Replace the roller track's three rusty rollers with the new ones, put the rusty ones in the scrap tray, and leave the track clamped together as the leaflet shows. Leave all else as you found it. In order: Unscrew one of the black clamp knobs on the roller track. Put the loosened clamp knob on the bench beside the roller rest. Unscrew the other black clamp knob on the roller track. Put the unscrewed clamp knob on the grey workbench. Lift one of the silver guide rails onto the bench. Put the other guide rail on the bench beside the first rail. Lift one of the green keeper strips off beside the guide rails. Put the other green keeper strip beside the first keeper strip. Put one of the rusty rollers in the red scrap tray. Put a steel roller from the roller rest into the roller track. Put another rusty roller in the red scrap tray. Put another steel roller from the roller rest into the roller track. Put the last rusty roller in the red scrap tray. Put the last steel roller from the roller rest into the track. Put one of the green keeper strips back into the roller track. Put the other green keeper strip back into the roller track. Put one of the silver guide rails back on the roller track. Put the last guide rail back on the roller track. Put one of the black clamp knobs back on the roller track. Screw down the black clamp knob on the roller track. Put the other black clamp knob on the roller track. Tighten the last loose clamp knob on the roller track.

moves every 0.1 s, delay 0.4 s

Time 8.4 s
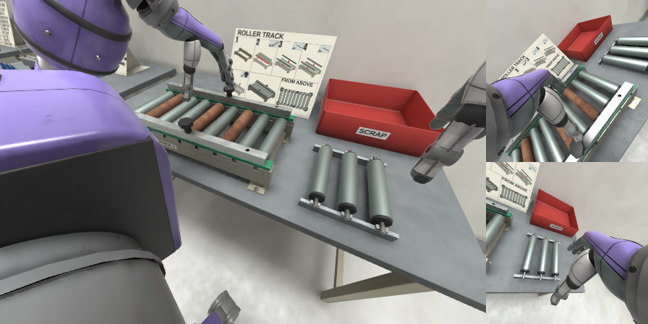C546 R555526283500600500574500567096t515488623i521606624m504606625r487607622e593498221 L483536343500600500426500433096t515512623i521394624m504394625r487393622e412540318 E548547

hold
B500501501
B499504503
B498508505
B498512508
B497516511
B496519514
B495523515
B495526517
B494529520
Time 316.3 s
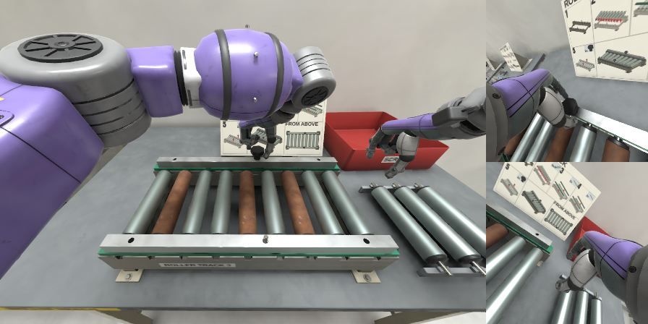C539 R580560325500600500500500600035t515512624i514581625m506544574r490540566e623528239 L509564344500600500569500428029t515484624i515423625m506456574r490460566e458513298 E500539

L500501500500530500500
L500501499499529499500
L500500500499530500500
L499500500500530500500
L500500500500530499500
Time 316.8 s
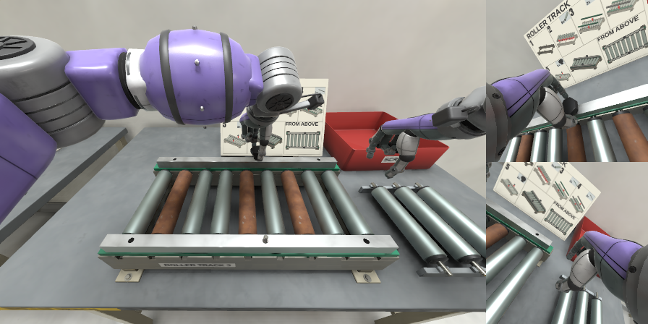C539 R580560325500600500500500600035t515512624i514581625m506544574r490540566e622528239 L509564344500600500518500402029t515484624i515423625m506456574r490460566e442514298 E500539

L499500500500530499500
L499500501500530500500
L499500501500531500500
L500500500500530500500
L500500501500530500500
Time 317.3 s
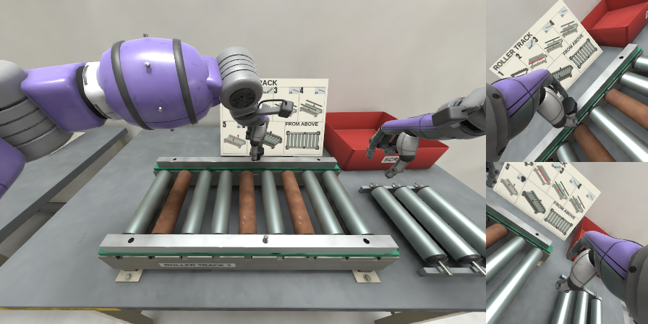C539 R580560325500600500500500600035t515512624i514581625m506544574r490540566e622528239 L509564344500600500462500408029t515484624i515423625m506456574r490460566e429518296 E500539

L500500501500530500500
L500500500500531500500
L500501500500531500500
L500501500500530500500
L501500500500530500500
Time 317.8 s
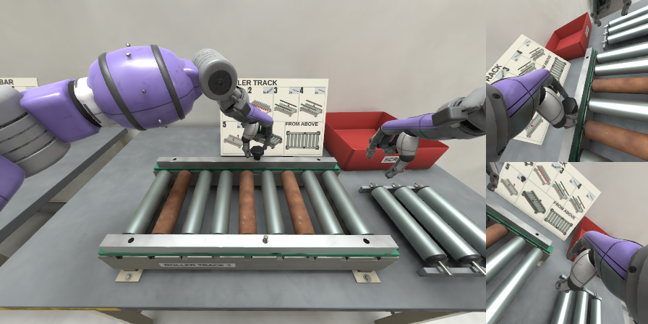C539 R580560325500600500500500600035t515512624i514581625m506544574r490540566e622528239 L509563344500600500417500444029t515484624i515423625m506456574r490460566e424525295 E500539

L500500500500529500500
L500500500500527500500
L500500500500524500500
L500500500501522501500
L500500500501522501500
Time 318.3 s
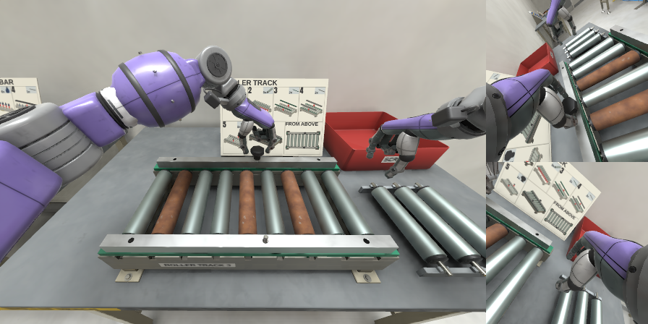C539 R580560325500600500500500600035t515512624i514581625m506544574r490540566e623528239 L509564344500600499400500497029t515484624i515423625m506456574r490460566e431531298 E500539

L500500500500514500500
hold
hold
L500500500500500501500
hold
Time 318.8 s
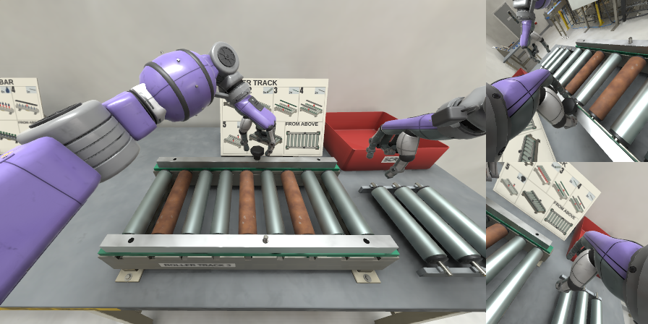C539 R580560325500600500500500600035t515512624i514581625m506544574r490540566e622528239 L509564344500600500408500540029t515484624i515423625m506456574r490460566e444531300 E500539

hold
hold
Lt500497500i499502500
Lt500495500i499505500
Li500505500
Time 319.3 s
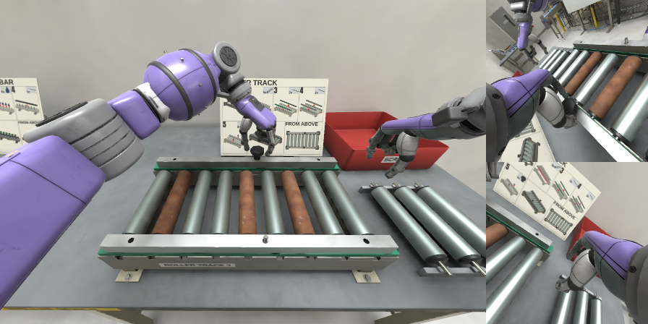C539 R580560325500600500500500600035t515512624i514581625m506544574r490540566e622528239 L509564344500600500409500541029t515484624i515423625m506456574r490460566e446530300 E500539

Lt500495500i500506500
Lt500496500i500501500
Lt500496500
Lt501497499i501505499
Lt501493498i501510498m500500498r500500498
Lt501489497i502514497m500500497r500500497
Lm500500497
Lt501494499i501509498m500500497r500500497
Lt500497500i500506499m500500497r500500497
Lm500500497
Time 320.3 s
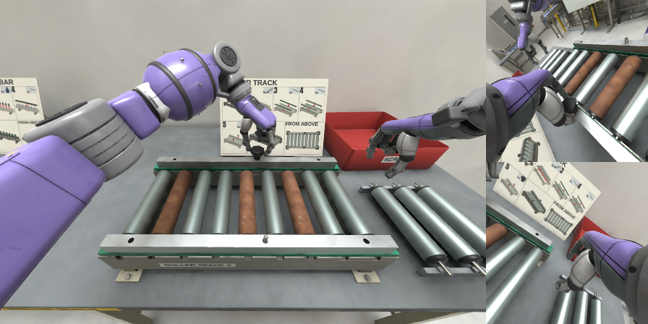C539 R580560325500600500500500600035t515512624i514581625m506544574r490540566e622528239 L509564344500600500409500541021t515478624i515428625m506456573r490460565e446530300 E500539

Lm500500497r500499498
hold
hold
hold
hold
hold
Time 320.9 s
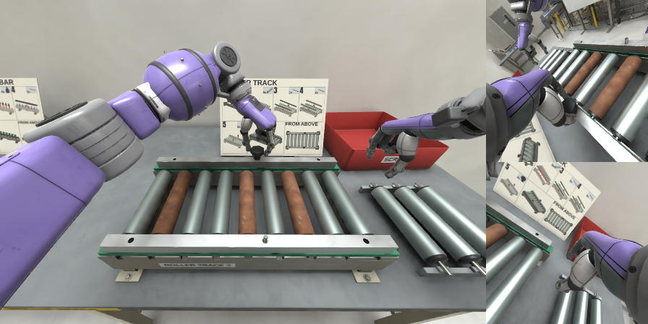C539 R580560325500600500500500600035t515512624i514581625m506544574r490540566e622528239 L509564344500600500409500541022t515478624i515428625m506456567r490459560e446530300 E500539

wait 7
L499500501500497500500
L500500500500491500500
L500500500500486500500t501495499i501507499
L500500500500485500500t501494499i501508499r500499499
L500501500500485500500i501509499m500500499r500499498
L500500500500484499500t502492499m500499498
L499500500500485499500t502491498i501511498r500499498
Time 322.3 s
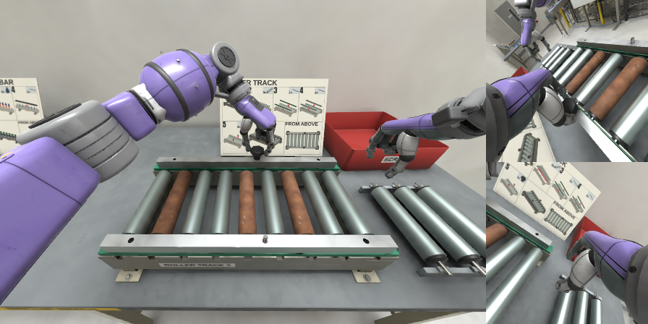C539 R580560325500600500500500600035t515512624i514581625m506544574r490540566e622528239 L509564344499600500406500533021t514478624i515428625m506456567r490459560e444531300 E500539

L499501500500485500500t502490498i501512497m500499498r500499498
L500501500500485500500t502490498m500500498
L500500500500484500500
L500500500500484500500r500500499
L499500500500485500500
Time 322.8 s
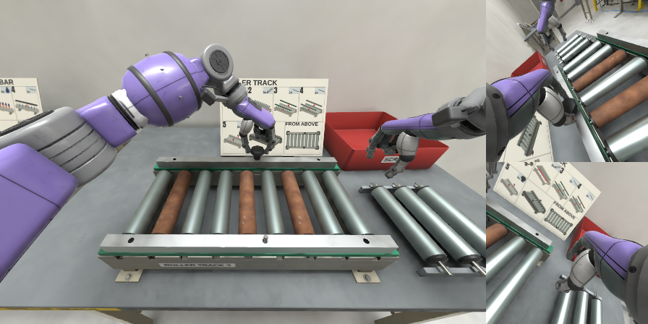C539 R580560325500600500500500600035t515512624i514581625m506544574r490540566e622528239 L509564344500600500400500505021t515478624i515428626m506455565r490457558e435533299 E500539

L500500500500485500500
L500500501500485500500
L500500501500485500500
L500500500500485500500
L500500500500485500500
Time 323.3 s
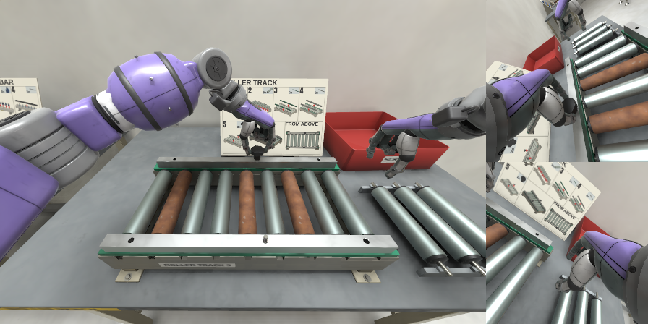C539 R580560325500600500500500600035t515512624i514581625m506544574r490540566e622528239 L509564344500600499403500475021t515478624i515429625m506455563r490457556e429532297 E500539

L500500500500485500500
L500500500500488500500
L500500500500494500500
hold
hold
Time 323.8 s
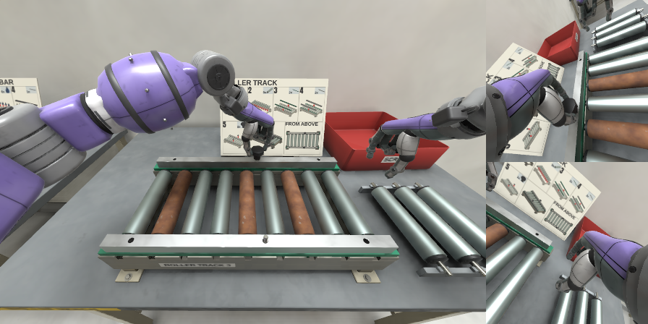C539 R580560325500600500500500600035t515512624i514581625m506544574r490540566e622528239 L509564344500600499414500448021t515478624i515429625m506455563r490457556e425530296 E500539

L500500500500498500500
L500500500500486500500
L500500500500472500500
L500500501500465500500
L500500501500463500500
L500500500500463500500
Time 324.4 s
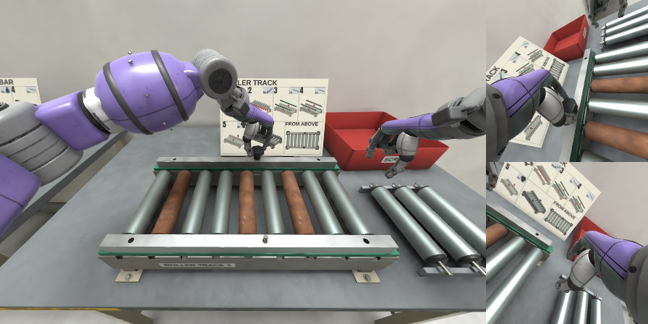C539 R580560325500600500500500600035t515512624i514581625m506544574r490540566e622528239 L509564344500600499419500441021t515478624i515429625m506455563r490457556e425530296 E500539

L500500500500463500500
L501500501500463500500
L501500501500463501500
L500500500500464501500
L500500500500469500500
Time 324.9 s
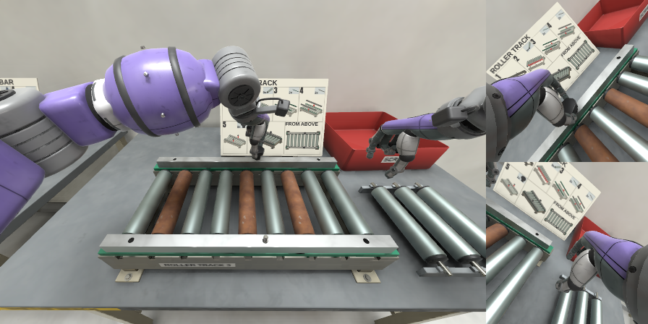C539 R580560325500600500500500600035t515512624i514581625m506544574r490540566e622528240 L509564344501600499469499405021t515478624i515429625m506455563r490457556e430525297 E500539

L501500500500473500500
L501500500500475501500
L500500500500476501500
L500500500500476500500
L500501500500475500500
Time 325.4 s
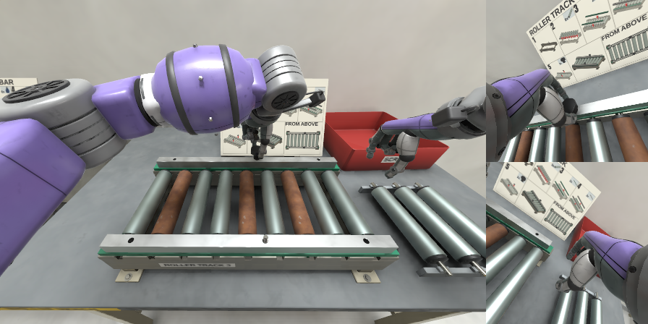C539 R580560325500600500500500600035t515512624i514581625m506544574r490540566e622528240 L509564344501600500534499406021t516479624i515429625m506455563r490457556e445524300 E500539

L500501500500474501500
L500500500500474501500
L500500500500477500500
L500500500500488500500
L500500500500497500500
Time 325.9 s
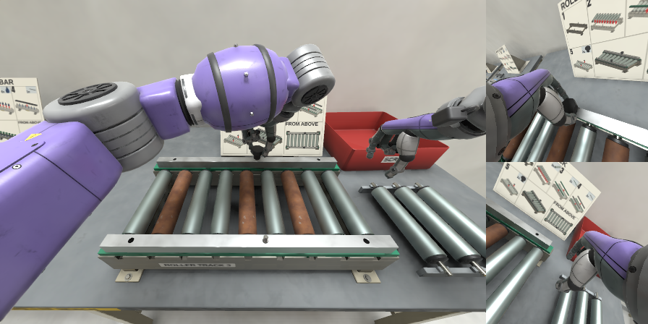C539 R580560325500600500500500600035t515512624i514581625m506544574r490540566e622528239 L509563344501600500574499433021t516478624i515429625m506455563r490457556e458525299 E500539

hold
hold
L500500500500500500500
hold
L500499500
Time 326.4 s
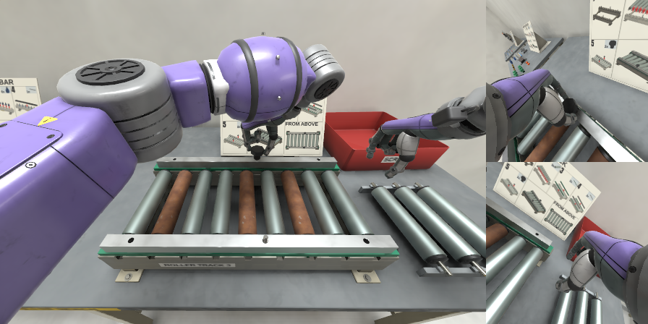C539 R580560325500600500500500600035t515512624i514581625m506544574r490540566e622528239 L509564344501600500591499459021t515478624i515429625m506455563r490457556e467518297 E500539

Le500494499
Re500500500 L500499500
L500499500
hold
R500501500500500500500 L500501500t500488498
hold
R500501500
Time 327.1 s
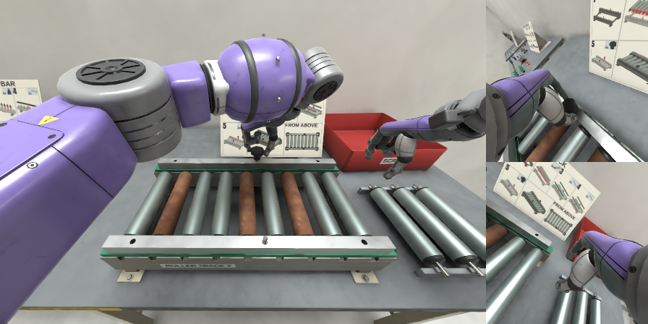C539 R580562325500600500500500600035t515512624i514581625m506544574r490540566e622529240 L509565344501600500591500459021t516478624i515429625m506455563r490457556e467519297 E500539

hold
hold
hold
hold
hold
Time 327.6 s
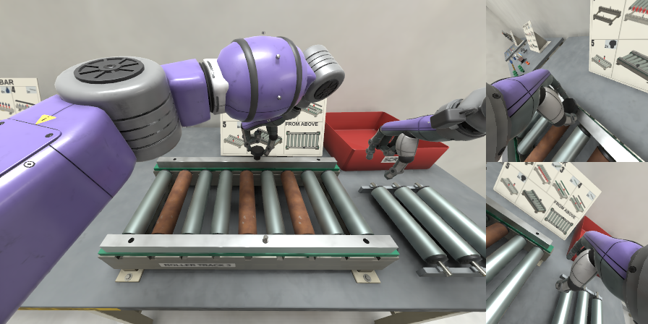C539 R580561325500600500500500600035t515512624i514581625m506544574r490540566e622528239 L509564344501600500591499459021t515478624i515429625m506455563r490457556e467518297 E500539

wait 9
L500500500t501494499i501506499
Lt501500500i500501500
Lt500501500i500499500
Lt500502500i500498500
Lt500502500i500498500
Lt500503500i500497500
Lt500503500i500497500
Li500497500m500501505r500502504
Lm500502507r500501505
Lm500501509r500500506
Li500499500m500500506r500501506
Lm500499504
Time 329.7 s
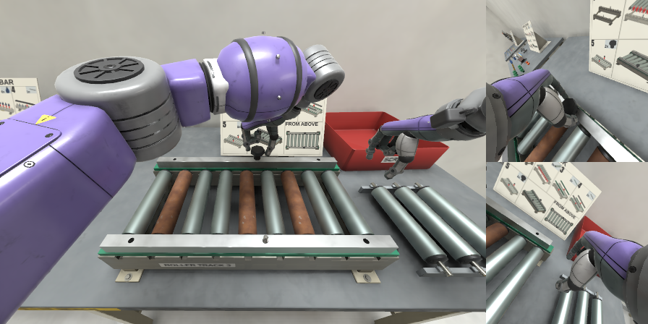C539 R580561325500600500500500600035t515512624i514581625m506544574r490540566e622528239 L509564344501600500591499459027t515483624i515425625m506455563r490457556e467518297 E500539

Lr500502504
hold
Lm500500501
hold
hold
